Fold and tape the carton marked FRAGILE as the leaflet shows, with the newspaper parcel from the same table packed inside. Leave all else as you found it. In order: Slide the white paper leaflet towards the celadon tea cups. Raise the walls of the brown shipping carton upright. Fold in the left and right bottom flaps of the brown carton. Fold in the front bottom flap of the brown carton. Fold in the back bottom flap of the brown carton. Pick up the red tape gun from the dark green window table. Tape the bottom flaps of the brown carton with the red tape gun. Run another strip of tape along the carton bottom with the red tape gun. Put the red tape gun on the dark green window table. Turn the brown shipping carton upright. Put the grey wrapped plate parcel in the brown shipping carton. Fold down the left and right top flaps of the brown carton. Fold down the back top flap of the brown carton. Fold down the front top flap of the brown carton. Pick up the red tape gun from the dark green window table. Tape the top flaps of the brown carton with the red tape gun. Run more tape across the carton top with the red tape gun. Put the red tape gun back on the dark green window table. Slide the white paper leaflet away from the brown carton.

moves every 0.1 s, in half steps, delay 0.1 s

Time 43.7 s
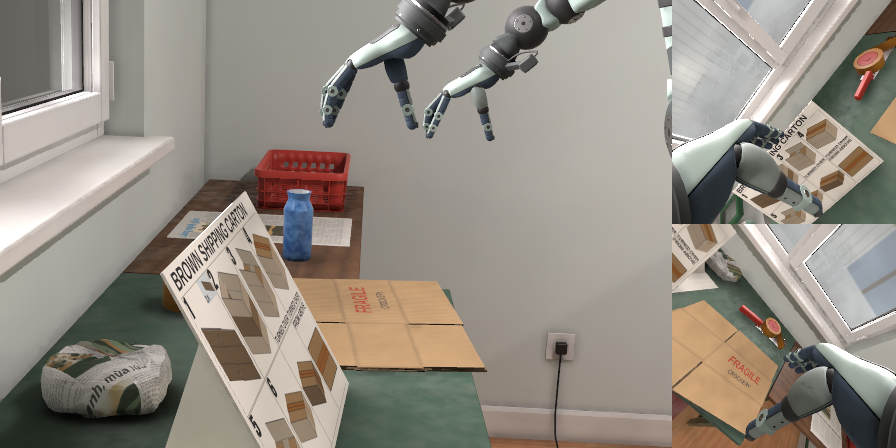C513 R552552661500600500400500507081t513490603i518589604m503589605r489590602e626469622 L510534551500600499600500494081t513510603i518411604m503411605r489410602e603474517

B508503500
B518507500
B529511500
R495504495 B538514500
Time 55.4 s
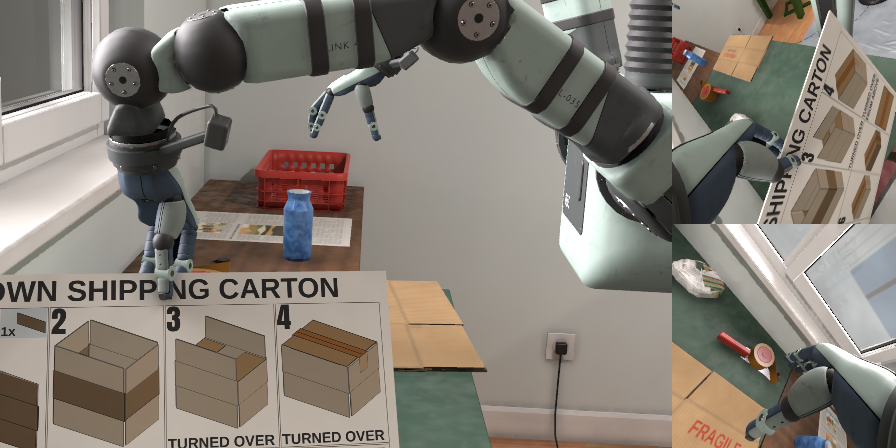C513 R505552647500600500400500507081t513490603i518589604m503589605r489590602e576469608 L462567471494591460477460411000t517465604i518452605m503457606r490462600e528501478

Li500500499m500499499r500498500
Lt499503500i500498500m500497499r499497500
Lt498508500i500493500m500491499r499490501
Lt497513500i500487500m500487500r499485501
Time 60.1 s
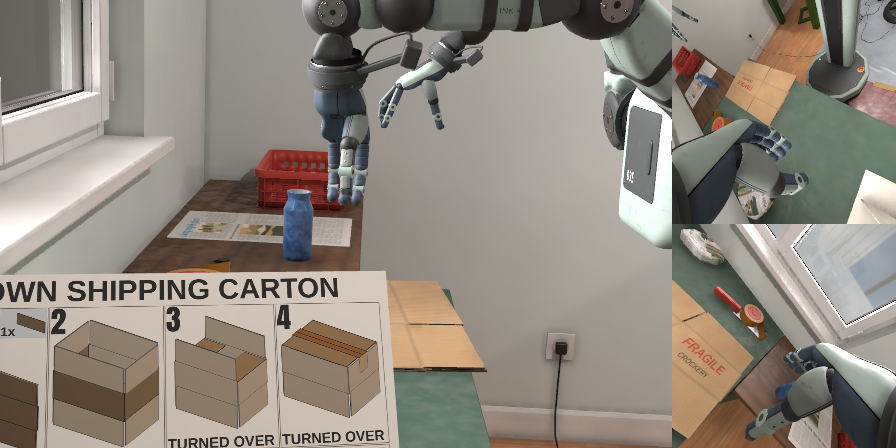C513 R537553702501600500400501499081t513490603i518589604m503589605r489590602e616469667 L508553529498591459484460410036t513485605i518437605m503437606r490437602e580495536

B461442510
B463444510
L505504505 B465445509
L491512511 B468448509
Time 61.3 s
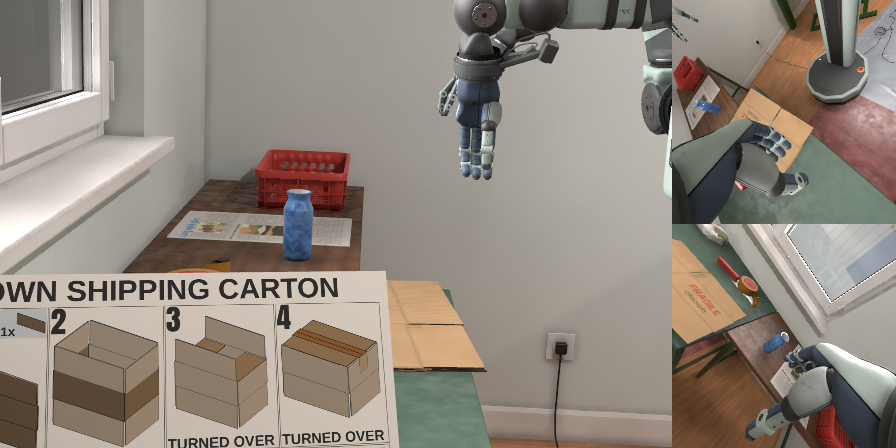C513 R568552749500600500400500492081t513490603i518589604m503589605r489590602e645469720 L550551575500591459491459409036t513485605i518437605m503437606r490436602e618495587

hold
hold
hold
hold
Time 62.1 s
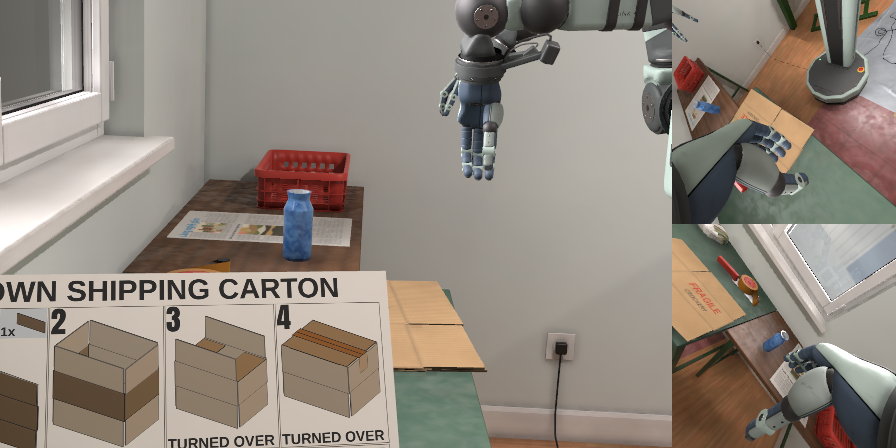C513 R568552749500600500400500492081t513490603i518589604m503589605r489590602e645469721 L550551575500591459491460409036t513485605i518437605m503437606r490436602e619495588

hold
hold
R504510502e486510500 L506508503e486524498
R504524502e486524500 L505522505e486538498
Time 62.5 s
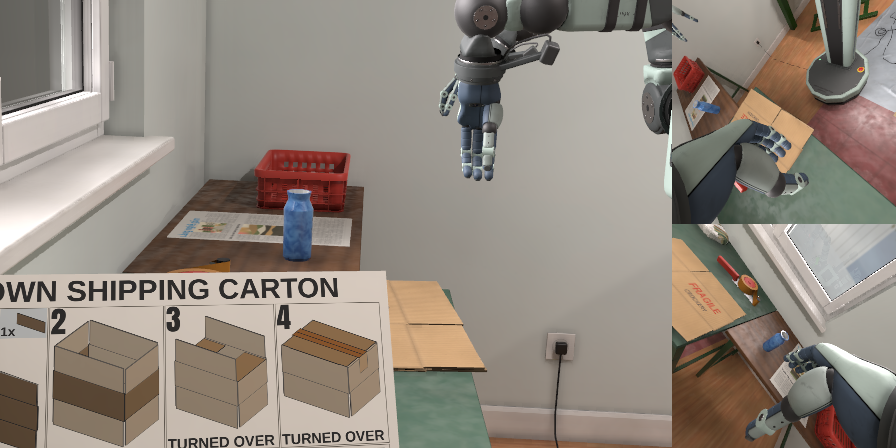C513 R568552749500600500400500492081t513490603i518589604m503589605r489590602e645469721 L550552575500591460491460409036t513485605i518437605m503437606r490437602e618496588

R504538502e486538502 L505536505e486554498
R502550502e482546502 L505548505e484560498
R502552502e482546502 L504552502e486560498
R502544502e486544502 L504546502e486558498
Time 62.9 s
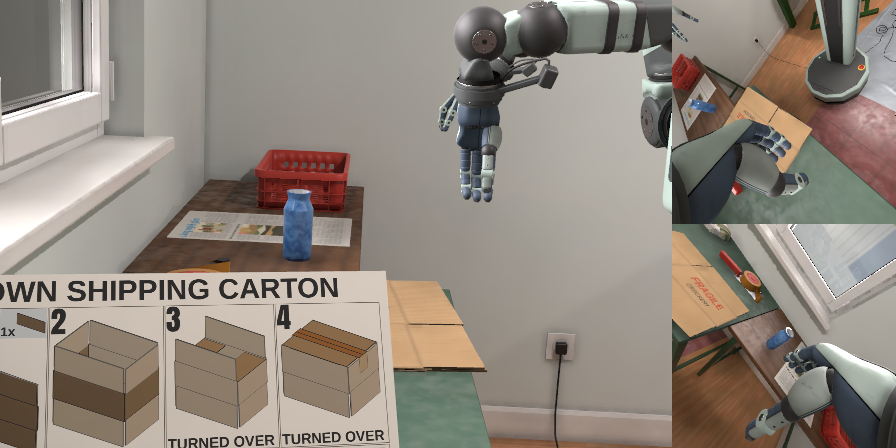C513 R568562749500600500400500492081t513490603i518589604m503589605r489590602e644478721 L550562575500591459491460409036t513485605i518437605m503437606r490437602e618504588

R504540502e486544500 L505542505e486558498
R503542504e486544500 L506540503e486558498
R504542502e486544500 L506540503e486558498
R502540502e488544500 L503540504e486558498
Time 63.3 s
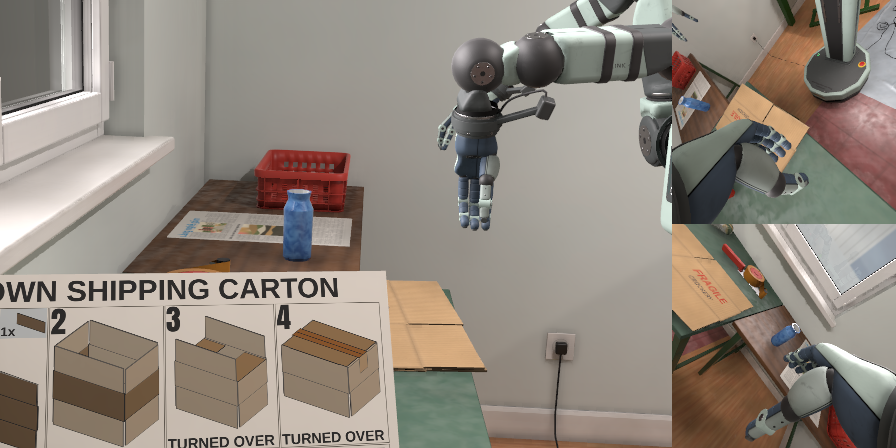C513 R568571749500600500400500492081t513490603i518589604m503589605r489590602e644487721 L550571575500591459491460409036t513485605i518437605m503437606r490437602e618513588

R502536502e490544499 L504536502e486558496
R502526502e492540497 L506526503e488556496
R504512502
hold
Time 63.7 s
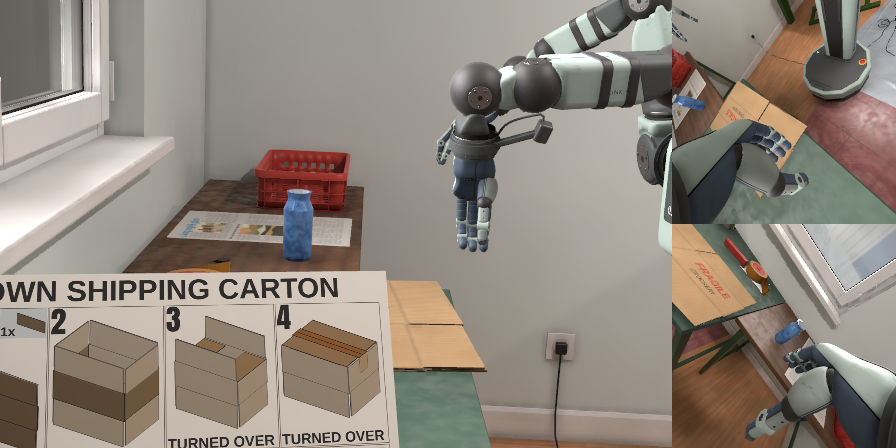C513 R568576749500600500400500492081t513490603i518589604m503589605r489590602e645494720 L550576575500591459491460409036t513485605i518437605m503437606r490436602e618520587

hold
hold
hold
Li500499500
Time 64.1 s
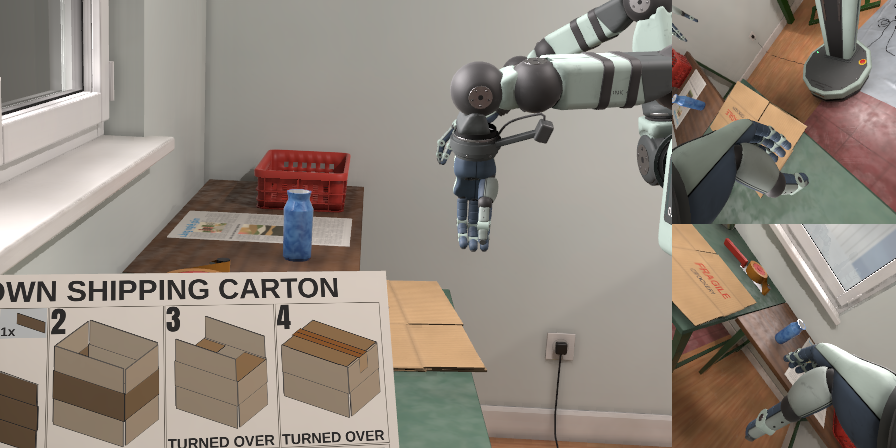C513 R568576749500600500400500492081t513490603i518589604m503589605r489590602e645493720 L550576575500591459491460409036t513485605i518437605m503437606r490436602e618520587

Lt515492500i501490500m500495501r500499500
Lt535476493i502472496m500484502r499489501
Lt543459480i503457487m500454495r498471498
Lt529447466i504455477m501443482r497457490
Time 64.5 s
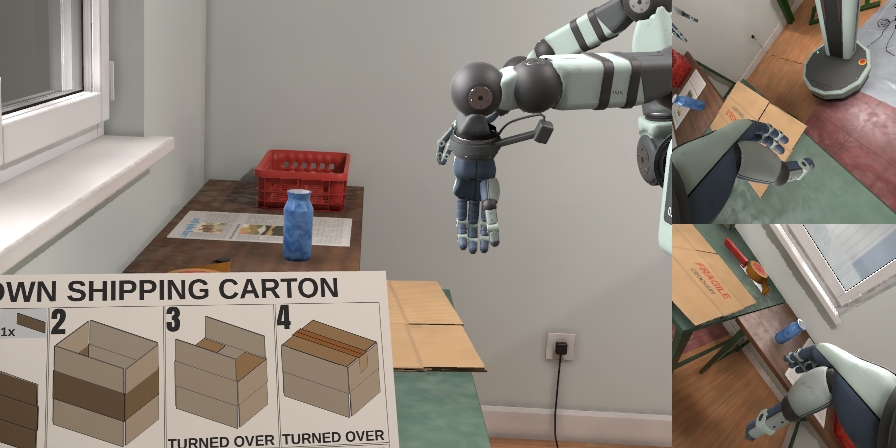C513 R568576749500600500400500492081t513490603i518589604m503589605r489590602e645493720 L550576575500591459491460409039t546465600i519410602m503417608r489424603e618520587

Lt502449463i503473483m501460483r496455480
Lm501482488r498475486
Lt489483486i501495494m500492492r499490492
Lt495495496m500494494r500495494
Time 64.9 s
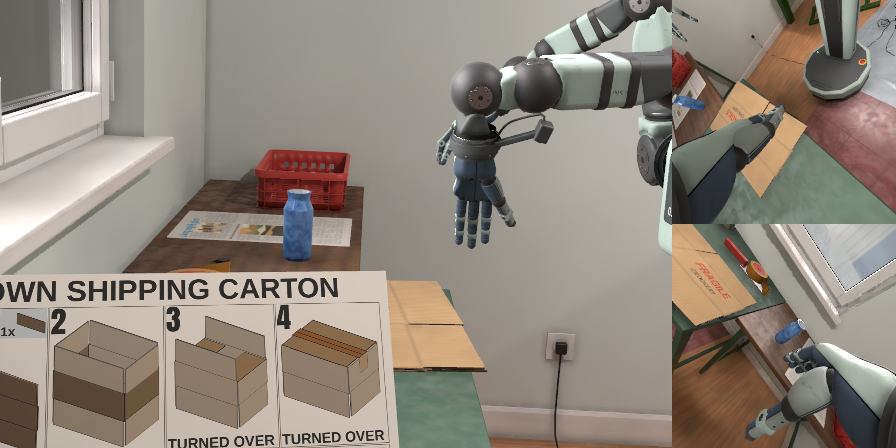C513 R568576749500600500400500492081t513490603i518589604m503589605r489590602e645493721 L550576575500591459491460409024t550415563i522382584m504376590r486383587e618520587

Rt501500500i500501500 Lt496497499i500497497
Rt517510502i501506498m500503500r500501500 Lm500498498r500496496
Rt542535496i502514493m500512497r499507497
Rt549560481i504526483m500527491r498513494 Lt499500501
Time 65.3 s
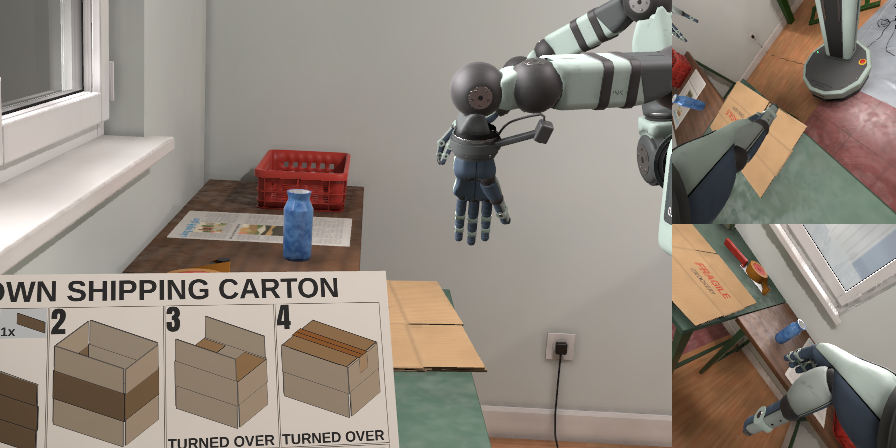C513 R568576749500600500400500492081t531500605i519595602m503594605r489592602e645493721 L550576575500591459491460409025t547413562i522379581m504371586r485378582e618520587

Rt529575465i504524482m500532484r497525485
Rt496567462m500525484r497519488
Rt482542475i501506493r498516487 Lt501500500
Rt483519489i500503497m501506494r499509492
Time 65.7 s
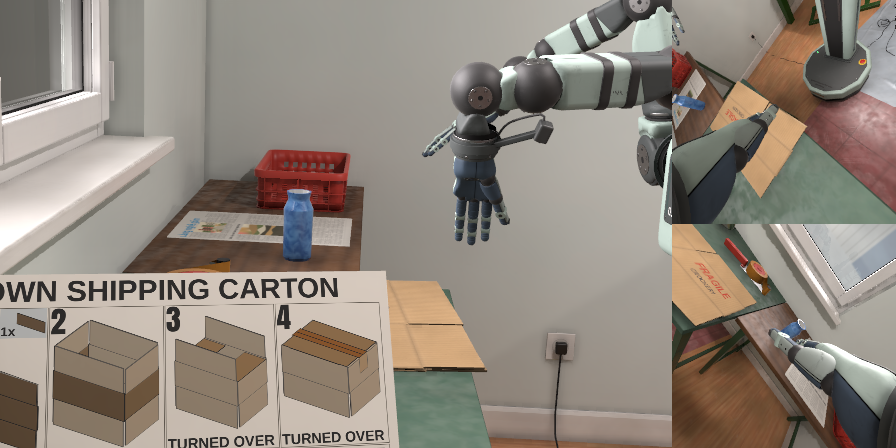C513 R568576749500600500400500492029t556580567i522618585m503627588r486616587e645493720 L550576575500591459491460409025t547413563i522379581m504371586r485378582e618520587

Rt493506496i500503497 Lt500500499
R499504496496502498500t496503498 L506504513502496502500t498499500
R484508466485512490500i500502497e455514472 L520520547507482505500t497499500
R472512438474524483500t498501500i500502497e436522451 L534534579513468508500t495498500
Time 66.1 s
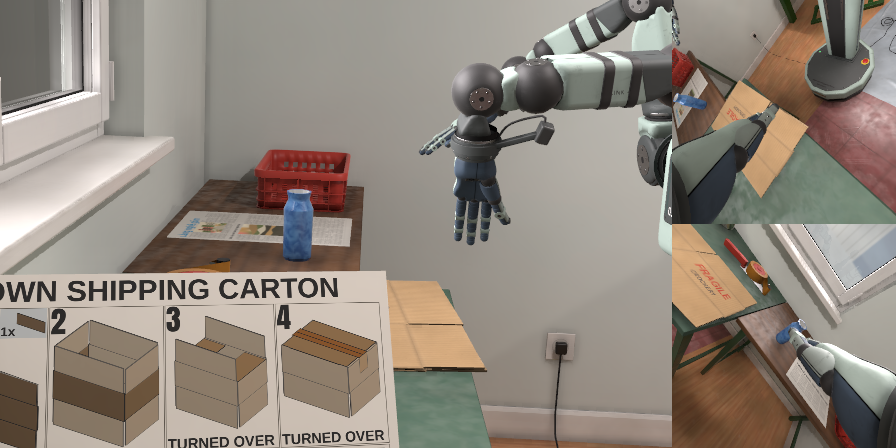C513 R567577745503600495400503496025t548587562i522620582m504629585r486622582e642494718 L552578579501592462497462408025t546413563i522379581m504371586r485378582e621517588

R471516426471528478500i500501499e444520465 L539542588515462510500t499500500
R473516424469528478500e459516491 L537544587515460512500t502501500
R471516428469528478500i500499501e459516505 L537538589517462512500
R467518427469528478500i500500499 L537534591517462510500
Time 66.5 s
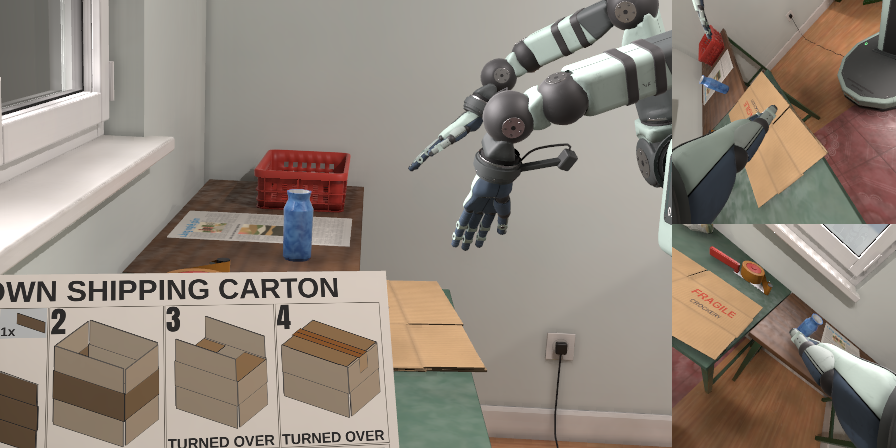C513 R560580728516594471403521514025t547587563i522621581m504629585r486622582e634497714 L559587598502596473527473407025t546413563i522379581m504371586r485378582e631507591

R463520425468528480500i500500499 L535538589517460510500
R463520423466528480500i501500500 L535542587517462510500
R468520421467528478500i500500501 L537542585517462510500
R471522424469528478500 L537542585517462512500
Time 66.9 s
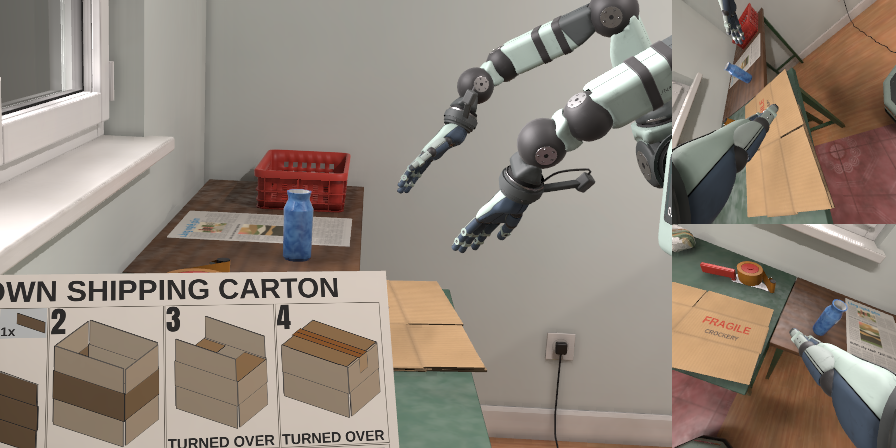C513 R553583709523581445413542526025t547587563i523621581m504629585r486622582e626501718 L566595617502599486555487417025t547413563i522379581m504371586r485378582e637503592

R469524424468528480500 L535544587515462512500e486504512
R466526421468528480500i500500499 L535546589515462512500
R465526423469528478500 L534548593517460512500
R469522425469528478500 L533548593517460510500
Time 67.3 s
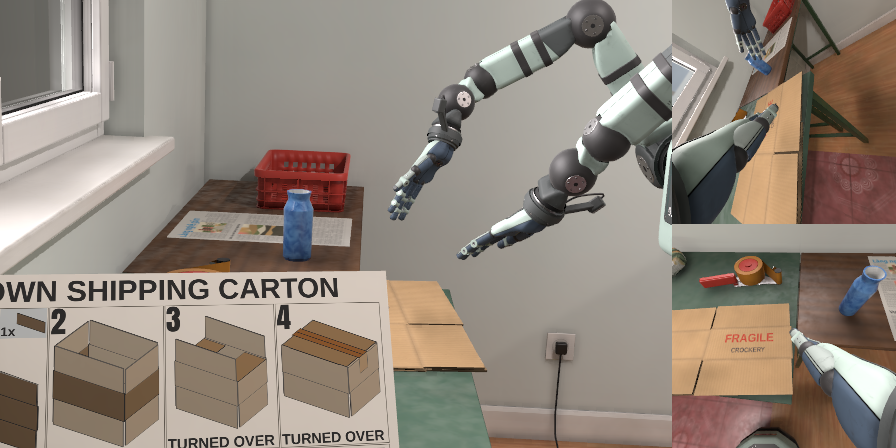C513 R545588690521562424428562531025t547587563i522620582m504629585r486622582e617507722 L573605636496600497577502436025t547413563i522379581m504371586r485378582e634503598

R473520426469528478500i500501499 L535548591517462510500
R471520426469528478500i500502498 L532546583515464512500
R471520426468528480500i500501498 L518546563509474507500
R472520422468528480500i500502498 L506550545504484502500
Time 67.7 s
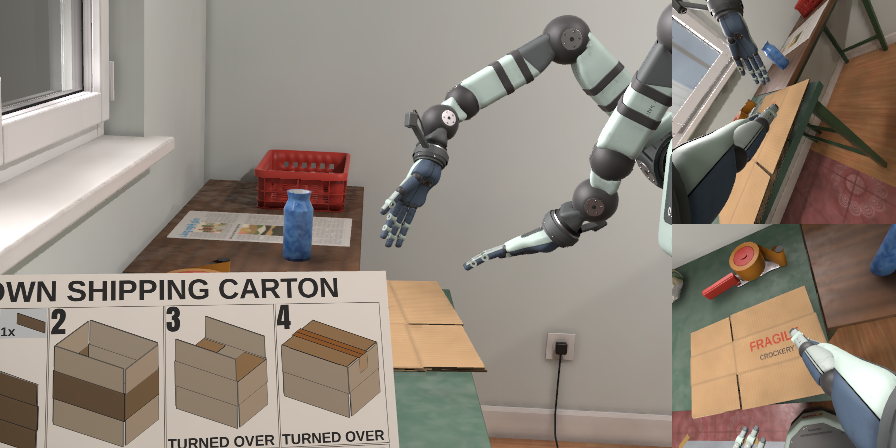C513 R538591673512539409446580527025t547587563i522621581m504629585r486622582e608515724 L579615653489599504590512458025t547413563i522379581m504371586r485378582e627506619

R470518420469528478500i500500499 L504552535502488500500e458544561
R475516428472526480500i500499500 L504548531500490500500e459544539
R487510460483516490500i500499501 L503528521500494500500e470530514
R499502490 Le486514498
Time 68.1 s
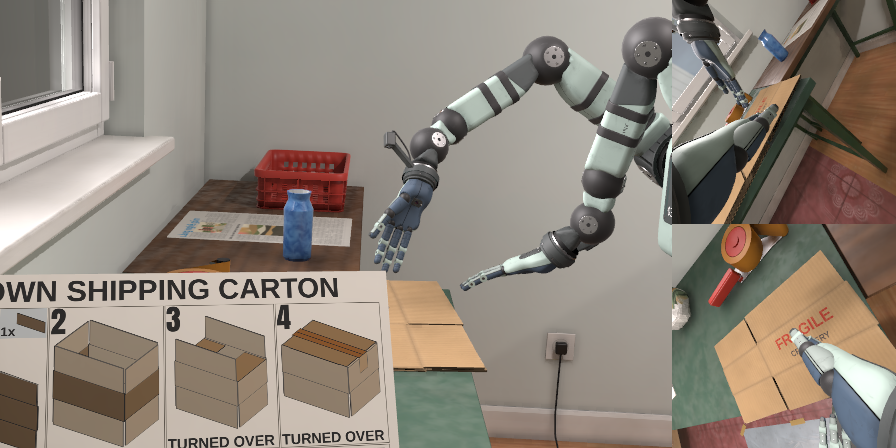C513 R531594658500520402462591519025t547587563i522620581m504629585r486622582e601524724 L579624659489599504593512465025t547413563i522379581m504371586r485378582e620513630

hold
R506500503500500500500
hold
hold
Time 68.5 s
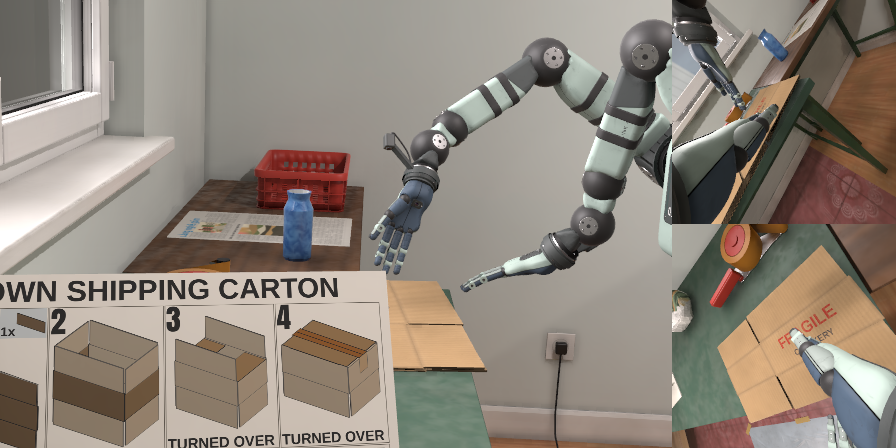C513 R532593658499519402462591518025t547587563i522620581m504629585r486622582e601524724 L579624659489599505593512465025t547413563i522379581m504371586r485378582e620513630

hold
R506502503 L502502502
L502504502
hold
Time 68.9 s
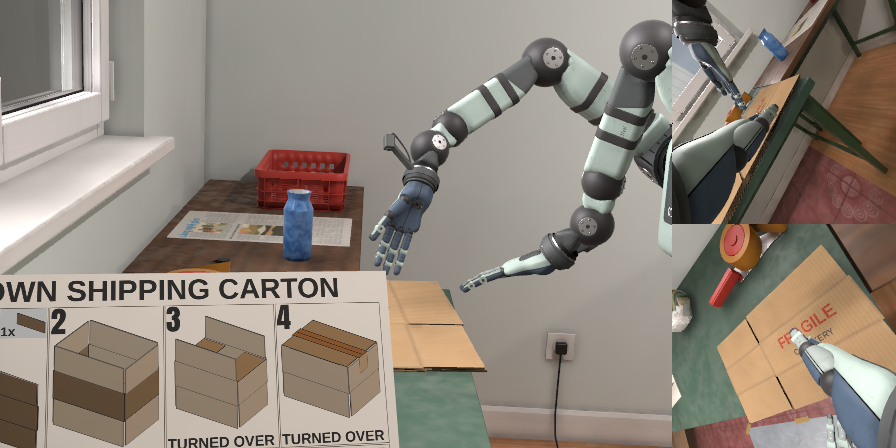C513 R532593658499520402462591518025t547587563i522620581m504629585r486622582e601524724 L579624659489599505593512465025t547413563i522379581m504371586r485378582e620513630

L502502502
hold
hold
R502514500 L500510498e480516483
R501532494 L497524494e462530465
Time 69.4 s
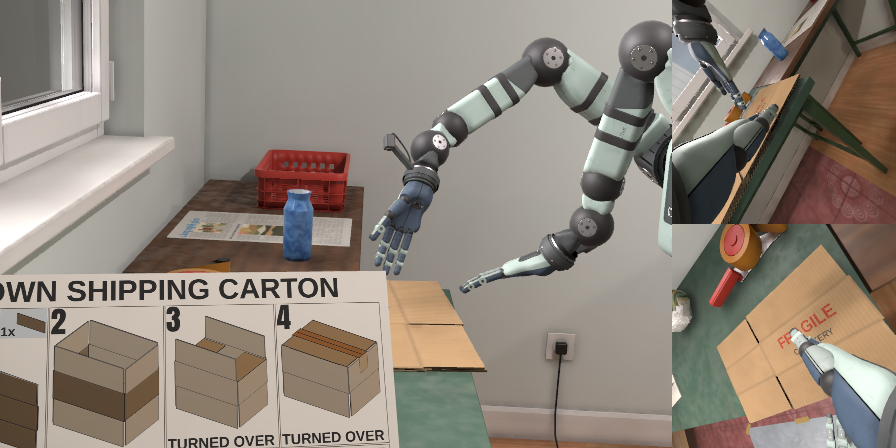C513 R532594658499519402462591518025t547587563i522620581m504629585r486622582e600524724 L579625658489599505593512465025t547413563i522379581m504371586r485378582e619514629

R499548490 L497534490e456540462
R499552490500502500500 L497536490e463538475
R501544496 L499534494e469534488
R504528501 L498530500e474532495
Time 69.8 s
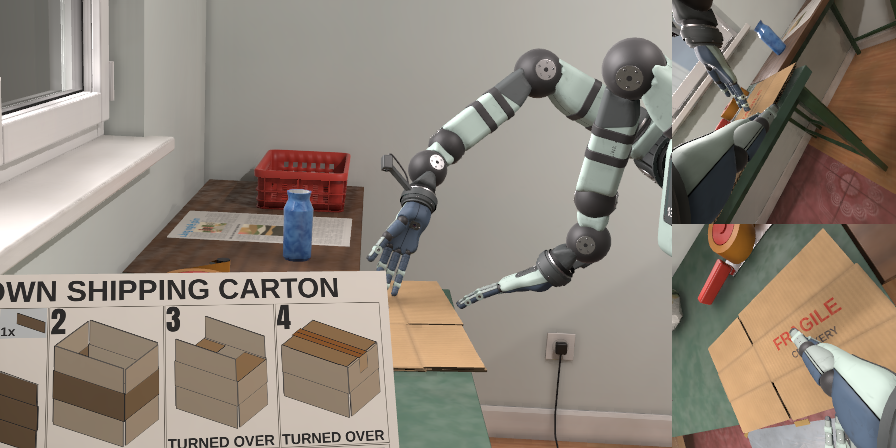C513 R531604656498520402462591519025t547587563i522620581m504629586r486622582e597530721 L577632656489599505593512465025t547413563i522379581m504371586r485378582e612521624

R504518501 L499520504e482524496
R504518499m499501499 L501510504
R502518498m498501498r499500500 L496504501
R502518498m497502498 L488502498
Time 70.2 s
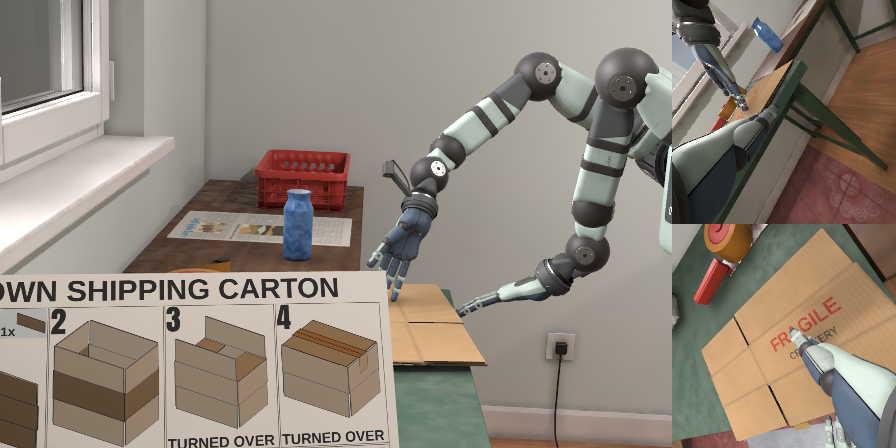C513 R531605656498521402461590520024t547587563i522620581m506627588r487620584e597531721 L577635656488599505593513465025t547413563i522379581m504371585r485378582e610524624

Rm496503497r498501498 L484502500
Rm496503497r497501498 L482504500
Rr497502497 L486502500
Rm495505494r497503496 L492498501498500500500
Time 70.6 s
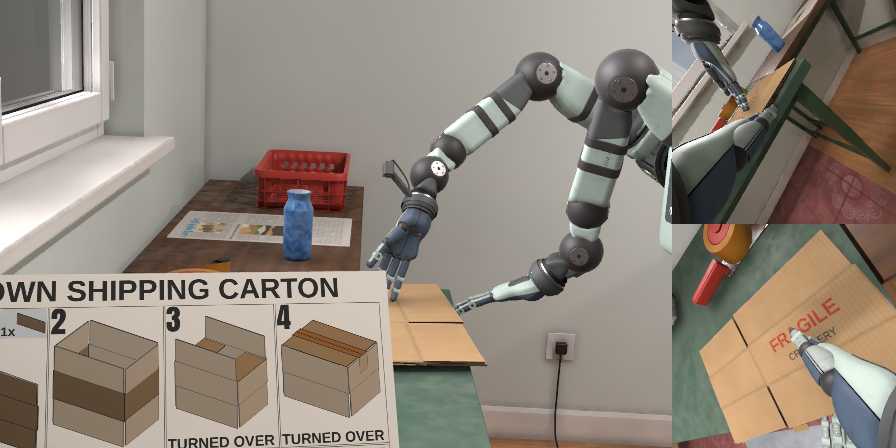C513 R531606656498522402461590521023t547587563i522620581m506626589r487619584e597531720 L574635656488599505593513464025t547413563i522379581m505371585r487379583e609524623

Rr496504495 L494496501m498501501r498499499
Rm494504495 L494496501r498498498
L492494501
Rm494504495 L492490501502500500500r497497496
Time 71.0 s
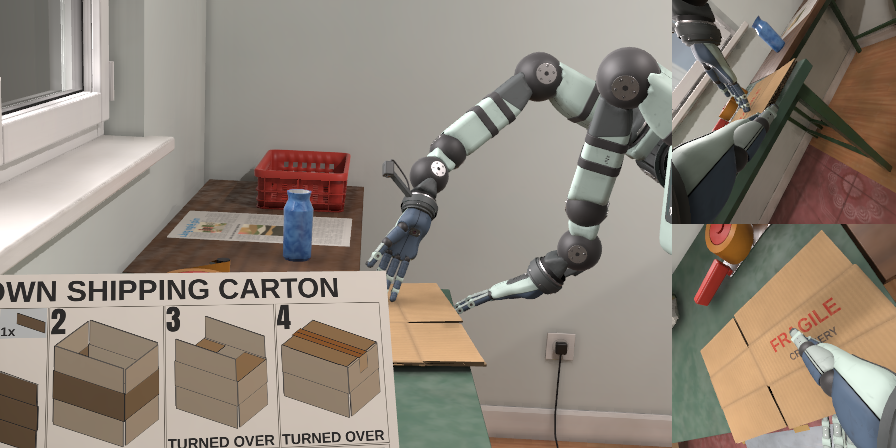C513 R531605656498521402461590521024t547587563i522620581m505627588r486620583e597531720 L574634656488599504592512464024t547413563i522379581m505373587r486380584e610523623

Rm494505494r496504496 L492488501502500502500m497499500r497495494
Rm494505493 L492486501m498499499r497497495
L492484501501498504500m498498498r497496495
Rm494504493r496502497 L490482503501498506500m500499498r497497496
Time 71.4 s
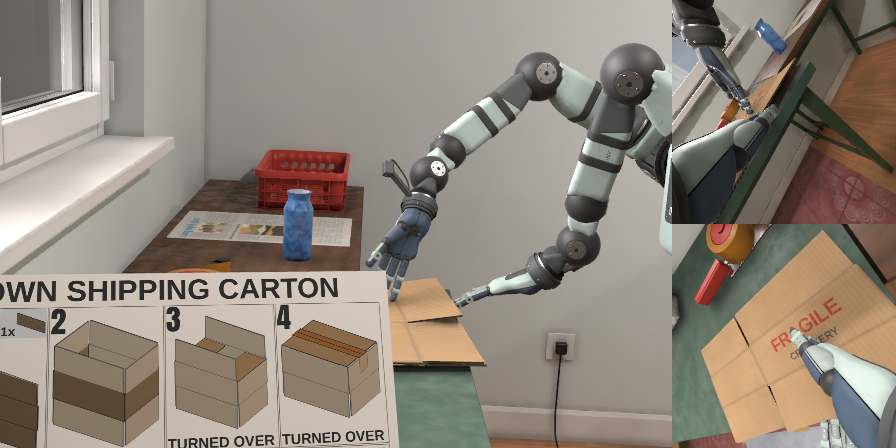C513 R531605655498521402460590520024t547587563i522620581m505628587r486621583e597531720 L573631656487599505592514464025t547413563i522379581m502372588r486381585e611521622

R506518501r496502498 L488482502501500506500m501498497r497495494
Rm493504495r496502497 L486480502
Rm494505494r496504494 L478474501503498506500m501498497r497494493
Rr496504493 L469468502505498511500r497493491
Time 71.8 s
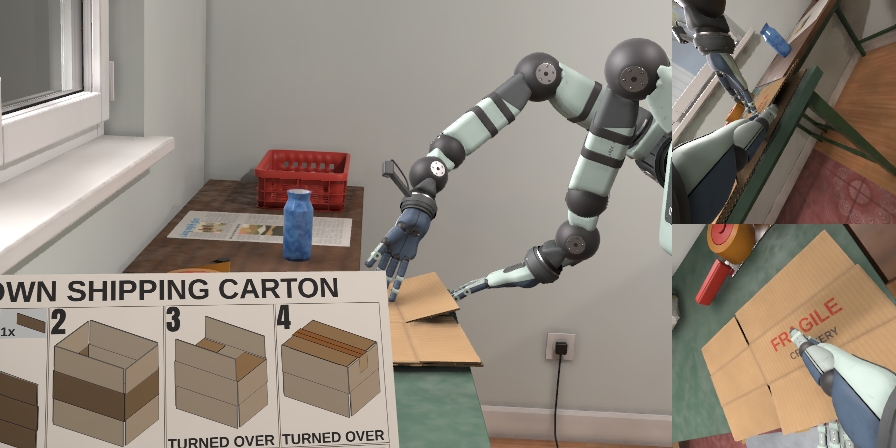C513 R531605655498521402460589520024t547587563i522620581m505628586r486620584e597531720 L570627656484599506592517465024t547413563i522379581m503373588r485383587e613519620

Rm493504495 L464466501m501500500r497492491
Rm492504495r496505493 L460468499m500497496r497491489
Rr495505492 L470476500500500502500m500497496r497492490
Rm491504495r495504492 L484488500
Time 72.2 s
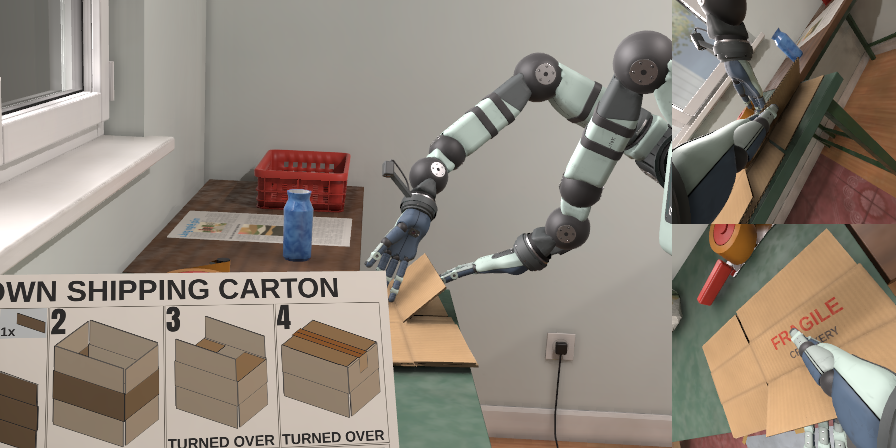C513 R531605655498520402459589520025t547587563i522620581m505628585r486621583e596531720 L564622655481598507591520465024t547413563i522379581m504373589r485379583e615517617

Rr495504492
Rr495504492 L496496501r498494492
Rm491504496r495504491
Rm490503496 L498508498501494504500
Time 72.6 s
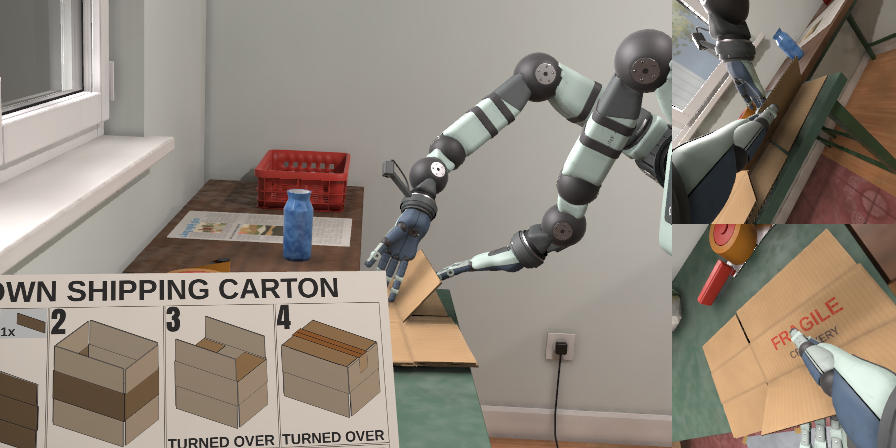C513 R531605655498520402459589519025t547587563i522620581m505629586r486621583e597531720 L564621655481598507591520465024t547413563i522379581m504373588r485378582e615517617

Rm490504495r495502494 L504526488501486506500
Rm490504494r496503493 L508538481501482506500
L511540479501480504500r496496493
Rm490505493r497504495 L498534482501480504500
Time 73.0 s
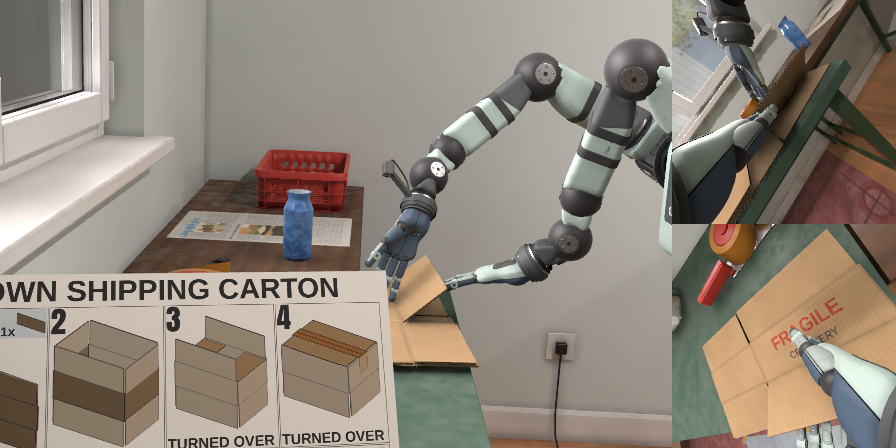C513 R531605655498521402459589520025t547587563i522620581m505628587r484621578e597531720 L565628651477597506594523476024t547413563i522379581m504373588r485375578e611522622

L475526487500482502500r497498496
Rr498504497 L459522489500484502500r499500499
Rm489504494r498504498 L453522490500484502500r499501501
L459520493498488500500r500501502
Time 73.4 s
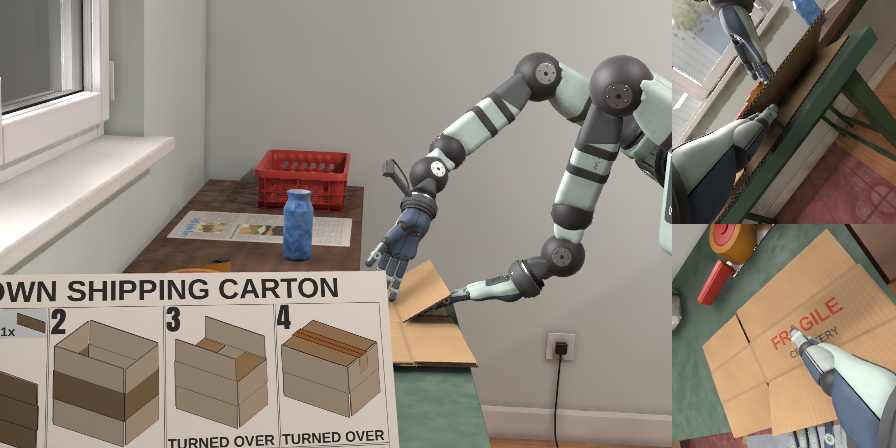C513 R531605655498521402459589520025t547587563i522620581m504629586r484622579e597531720 L558633648476597503596525488024t547413563i522379581m504373588r483377578e607528624

Rr498503498 L469516494r500499499
Rr499503497 L480514497r500498498
L492516499m500499498r500497496
Rm492503495r499502497 L498518500500500500500m500500499
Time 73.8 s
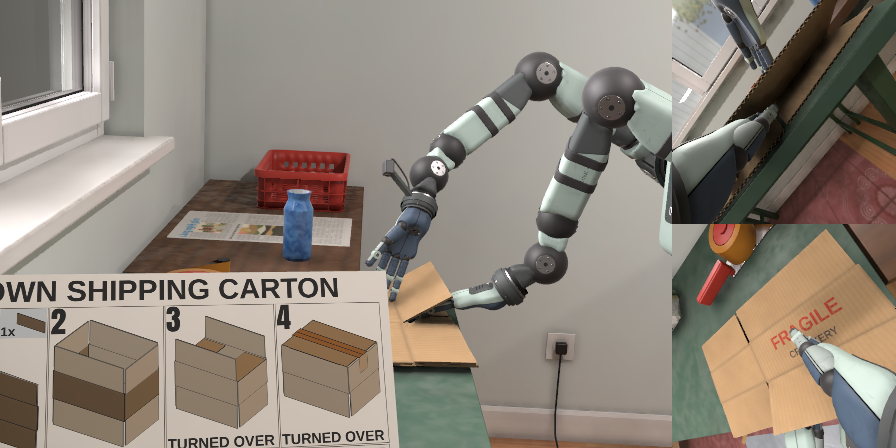C513 R531605655498521402460589520025t547587563i522620581m503629586r484623581e597530720 L553636647475597502596525490026t547413563i522379581m504370585r484378580e605532624

L500520500r501498498
R505510507493500493500m492503494r499502498 L500518500m499503503
R502492514489500493500m492504493r499503497 Lm499504503r501500500
R497474522487500494500m492504493r499502498 L502514500m499504503r501499500
